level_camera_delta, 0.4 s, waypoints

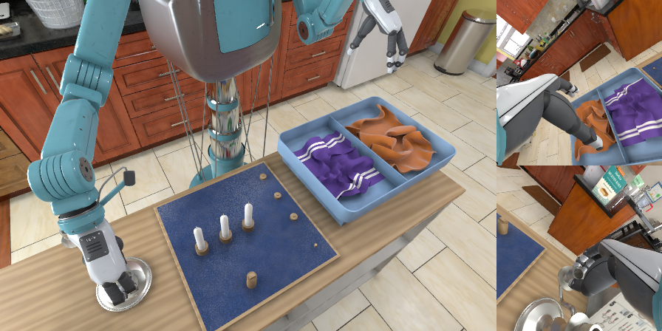R -221 530 180, 0 100 1, 43 1 -90, 19, tips 14 32 123, 23 67 125, 5 65 124. L 316 341 659, 0 100 0, -70 0 72, 96, tips 15 12 123, 21 -106 124, 4 -106 125. Base. Camera 713, 1 75 66, 100 -2 0

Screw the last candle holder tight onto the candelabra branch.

R502498500499600501485t505535484i498481493m500483492 L501500500 B500500500
